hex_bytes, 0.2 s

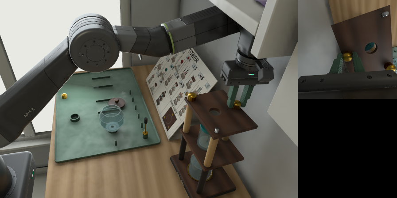R 253 427 528, 0 100 -1, -99 0 -12, 25. Base. Camera 734, 2 62 78, 100 -3 0

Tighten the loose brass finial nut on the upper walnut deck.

8007FC8028067EADA5FFF800800800
